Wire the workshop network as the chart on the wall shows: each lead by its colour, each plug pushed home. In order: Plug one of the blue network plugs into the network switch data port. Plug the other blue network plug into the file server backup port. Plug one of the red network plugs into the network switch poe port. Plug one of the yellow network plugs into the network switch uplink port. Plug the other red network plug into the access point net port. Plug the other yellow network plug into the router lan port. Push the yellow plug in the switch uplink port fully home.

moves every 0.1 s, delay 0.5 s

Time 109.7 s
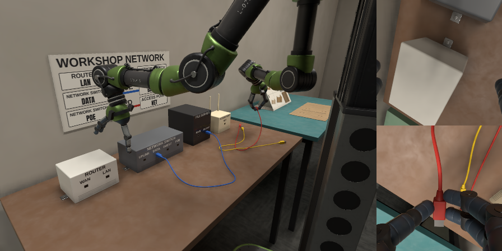C520 R597582554505599514401506490010t500486644i512513646m488513646e609532466 L430584442470594515584534457126t500575645i512426647m488426647e509517402

R462480452503479502500
R461484453503478502500
R461490453502478503500
R462496453502477503500
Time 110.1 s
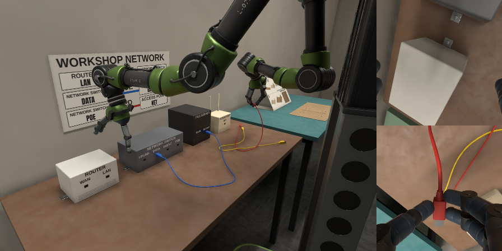C520 R586573539501598518405507469010t500486644i512513646m488513646e620529456 L430584442470594516584534457126t500575645i512426647m488426647e509517402

R463500453501477503500
R463502454501476504500
R462504455501476504500
R462506455500476504500
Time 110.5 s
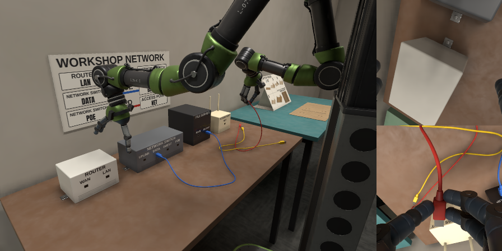C520 R574568526496598522413507451010t500486644i512513646m488513646e634526459 L430584442470594516584534457126t500575645i512426647m488426647e509517402

R461507454500476504500
R461508451499477504500
R462510450499479503500
R464514450498481502500
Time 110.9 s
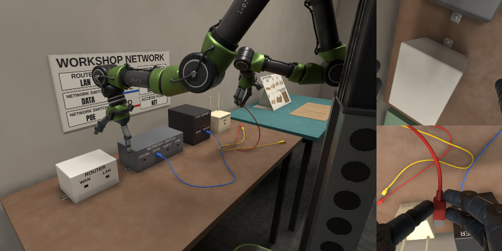C520 R560568510486597521431506428010t500486644i512513646m488513646e641525471 L430584442470594516584534457126t500575645i512426647m488426647e509517402

R465519450497483500500
R466523450497485499500
R467525450496487498500
R469525451497488497500
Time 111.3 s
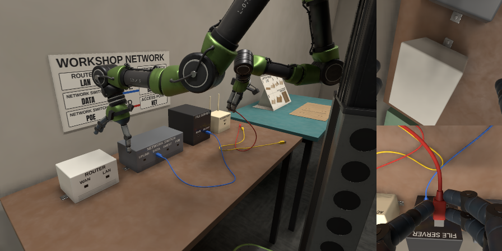C520 R547571495478596517451504413010t500486644i512513646m488513646e637527481 L430584442470594516584534457126t500575645i512426647m488426647e509517402

R470525452497490497500
R471525452497491496500
R470526453497493495500
R469527453497495494500
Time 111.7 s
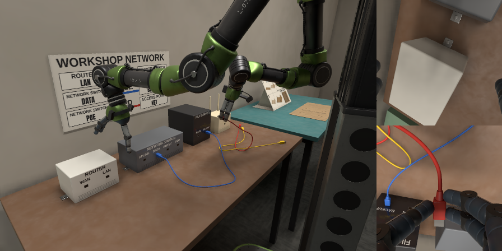C520 R536579479477597511466502406010t500486644i512513646m488513646e626530485 L430584442470594516584534457126t500575645i512426647m488426647e509517402

R470529455497498493500
R471530456497500492500
R474529460499502491500
R476525464500504491500
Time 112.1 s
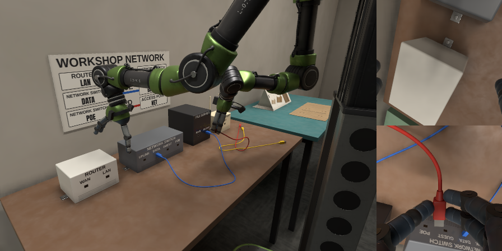C520 R527586466480598506474501403010t500486644i512513646m488513646e612532481 L430584442470594516584534457126t500575645i512426647m488426647e509517402

R482520472501504492500
R488513479501504493500
R494507488
Rt500505498i500495498m500495498
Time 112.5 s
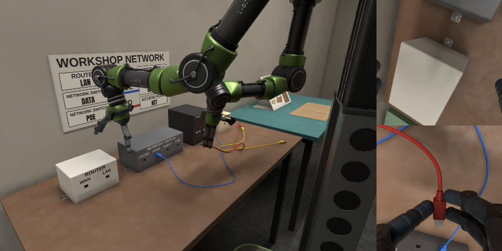C520 R517596451489599504475501403010t500486644i512513646m488513646e595532473 L430584442470594516584534457126t500575645i512426647m488426647e509517402

Rt500503499i500496499m500496499
hold
hold
hold
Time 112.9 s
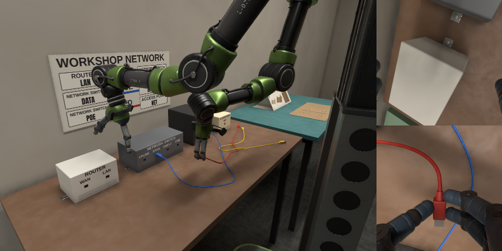C520 R512602443498600506471505404010t500486644i512513646m488513646e582529465 L429584442470594516584534457126t500575645i512426647m488426647e509517402

hold
R501500501
R502500502
hold
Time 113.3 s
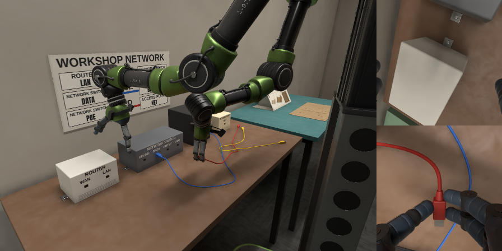C520 R512602443498600505471505404011t500485645i512513646m488513646e582529465 L430584442470594516584534457126t500575645i512426647m488426647e509517402

hold
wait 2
R500501504500501500500
R499502509500502501500
R496505519500504501500
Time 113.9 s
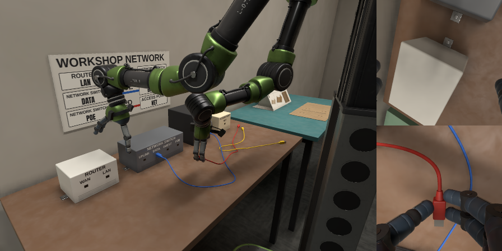C520 R512602444498600505471505404011t500485645i512513646m488513646e582529465 L430584442470594516584534457126t500575645i512426647m488426647e509517402

R494507529500507501500
R491509539500510500500
R489511545500512499500
R488512549500513499500
R487512550501513500500
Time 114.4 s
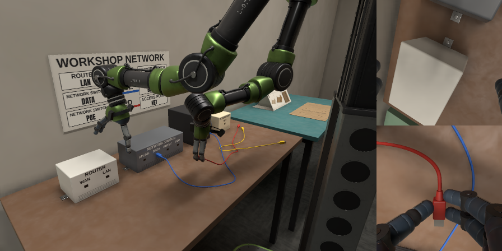C520 R511603447498600506469505405011t500485645i512513646m488513646e582529466 L430584442470594516584534457126t500575645i512426647m488426647e509517402

R487511551501513500500t500505499i500495498m500496498
R487510550501513500500i500494498m500495498
R487509546500512501500t500506498m500494498
R488508541500510501500m500495498
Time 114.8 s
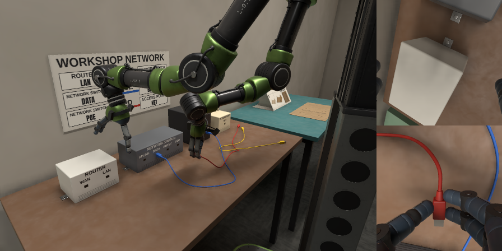C520 R507607461499600505457504410010t500485645i512513646m488513646e580529469 L430584442470594516584534457126t500575645i512426647m488426647e509517402

R488507534
R487504526501504500500
R488503519t500503499i500496499m500497499
R489501513
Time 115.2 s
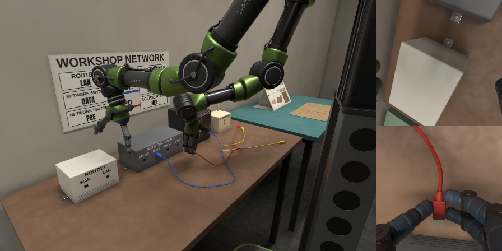C520 R503610476500600506445505416010t500485645i512513646m488512646e575527472 L430584442470594516584534457126t500575645i512426647m488426647e509517402

R493501508
R495500505
hold
hold
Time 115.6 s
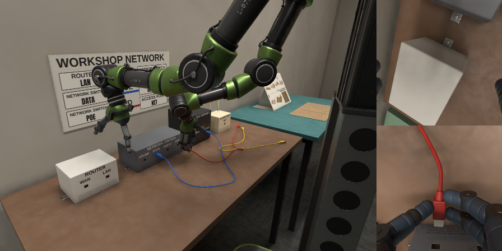C520 R499612485500600506440505420010t500486645i512513646m488513646e569525475 L430584442470594516584534457126t500575645i512426647m488426647e509517402

R501499501
hold
hold
R501499501
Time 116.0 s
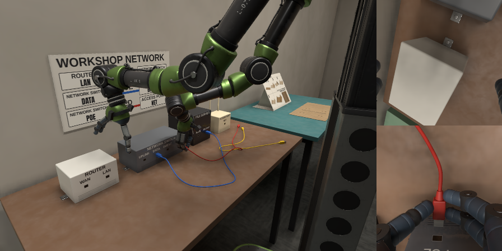C520 R497613488501600506440505420010t500485645i512513647m488513646e566524475 L430584442470594516584534457126t500575645i512426647m488426647e509518402

R500499502
R498499504500499501500
R496499506
R495499507500498501500
R494499507
R495500506
R497500504499499501500
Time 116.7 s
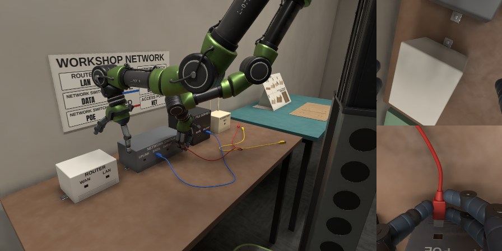C520 R496613488500600506440505420010t500485645i512513647m488513646e566524475 L430584442470594516584534457126t500575645i512426647m488426647e509517402

hold
R501499501
hold
hold
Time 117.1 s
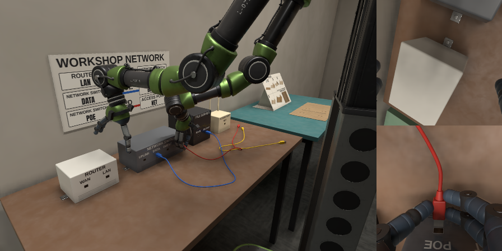C520 R494613491499600506442505419010t500485645i512513647m488513646e564523476 L430584442470594516584534457126t500575645i512426647m488426647e509517402

hold
R501500501
hold
R500500502
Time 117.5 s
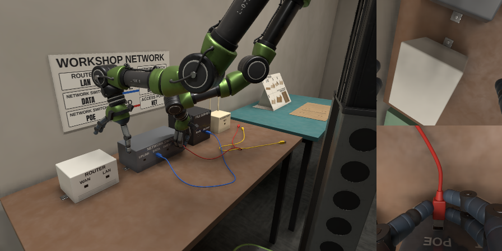C520 R494613491499600505442504418010t500485645i512513647m488513646e564523476 L430584442470594516584534457126t500575645i512426647m488426647e509518402

R499499502
R499499502
R498499502
R498500503
R498499503
R498499503
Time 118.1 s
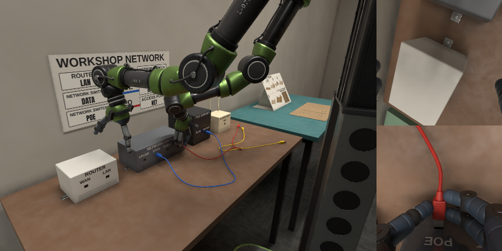C520 R493613492499600505442504418010t500485645i512513647m488513646e564523476 L430584442470594516584534457126t500575645i512426647m488426647e509518402

R498499503
hold
Rt500504499i500495498
Rt500505499m500496499
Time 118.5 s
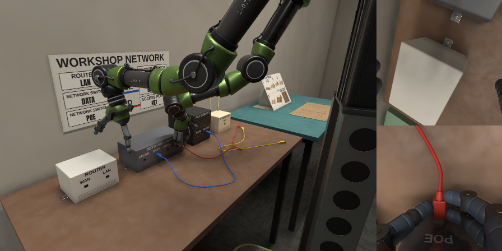C520 R493613492499600505442504418011t500485645i512513647m488513646e563523477 L430584442470594516584534457126t500575645i512426647m488426647e509518402

R499499501
Rt500504499
Rt500503499m500497499
Rt500502499i500496498
Rm500498499
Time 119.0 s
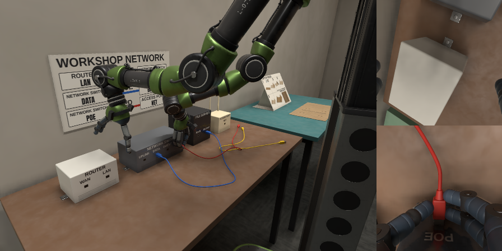C520 R492613493499600505442504418011t500485645i512513647m488513646e562522477 L430584442470594516584534457126t500575645i512426647m488426647e509517402

Rt500508497i500492497m500493498
R500499502t500518492i500485494m500486494
Rt500527485i500478489m500479490
Ri500478489
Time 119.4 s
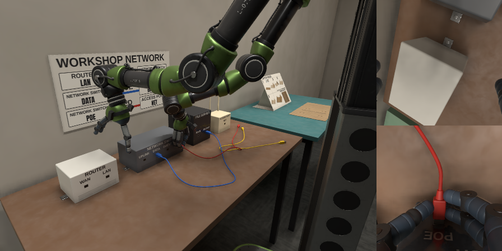C520 R492613493499600505442504418011t500485645i512513646m488513646e562522477 L430584442470594516584534457126t500575645i512426647m488426647e509517402

Ri500477489m500478490
R499499502i500478490
R498499503
R497499504
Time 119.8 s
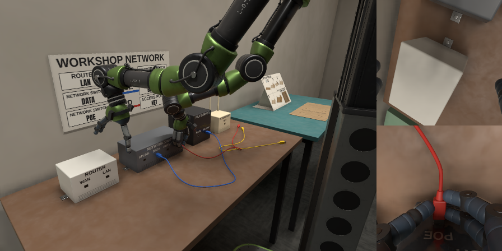C520 R492613493499600505442504418008t500487644i512513646m488512646e562522477 L430584442470594516584534457126t500575645i512426647m488426647e509517402

R496499505
R495499506
R495499506
R494499507
R493499507
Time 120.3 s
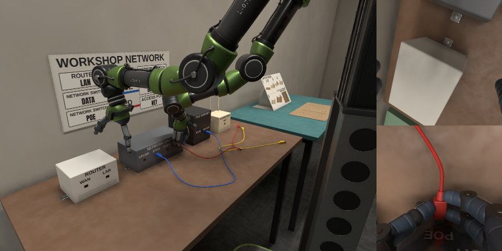C520 R492613493499600505442504418007t500488644i512513646m488512646e561522477 L430584442470594516584534457126t500575645i512426647m488426647e509517402

R492499508
R492499508
R493499507
R493499507
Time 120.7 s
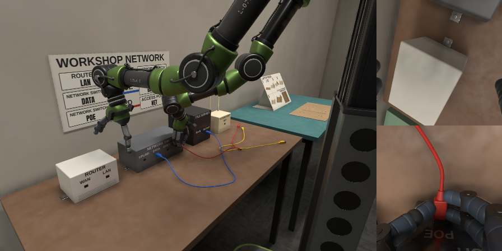C520 R492613494500600505443504418007t500488644i512513646m488512646e560521477 L430584442470594516584534457126t500575645i512426647m488426647e509517402

hold
hold
hold
R494499505
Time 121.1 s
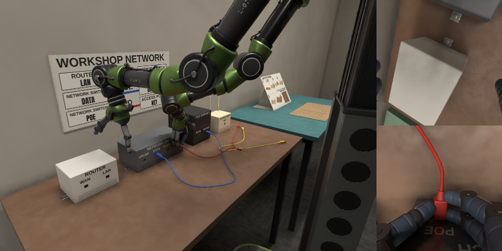C520 R491613494500600504443504418007t500488644i512513646m488512646e559520478 L430584442470594516584534457126t500575645i512426647m488426647e509517402

R496498504
R497498503
R499498502
R500498500
R501498500
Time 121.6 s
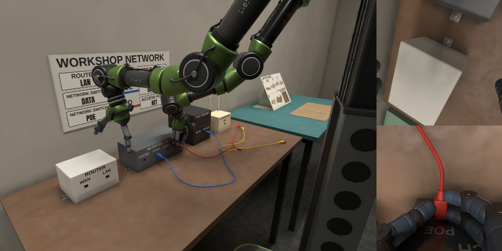C520 R491613494500600504443504418007t500488643i512513646m488512646e558520478 L430584442470594516584534457126t500575645i512426647m488426647e509517402

R502498499
hold
hold
hold
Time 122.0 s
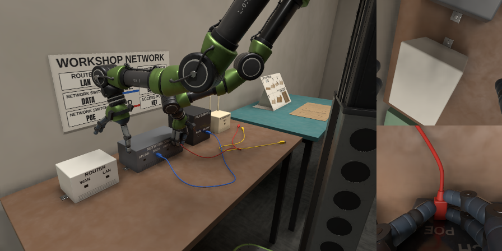C520 R491613494499600505443504418007t500488643i512513646m488513646e560521478 L430584442470594516584534457126t500575645i512426647m488426647e509517402

R503499499
hold
R504499498
hold
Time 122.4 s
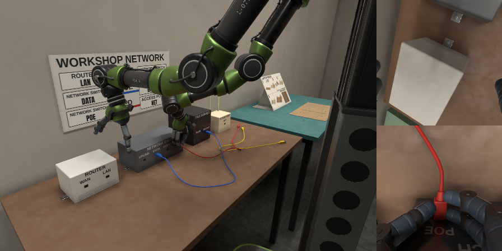C520 R491613494499600505442503418007t500488644i512512646m488513646e561522477 L430584442470594516584534457126t500575645i512426647m488426647e509518402

R505499497
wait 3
R504499498t500522488i500481491m500481490
R503499499t500510495i500492496m500491495
Rt500495500i500504499m500504499
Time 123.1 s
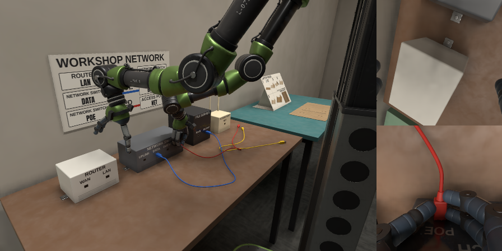C520 R491613494498600505442503418007t500488644i512512646m488512647e561522477 L429584442470594516584534457126t500575645i512426647m488426647e509518402

Rt500490502i500509501m500508501
Rt500490502i500509501m500509501
hold
Rt500498500i500502500m500502500
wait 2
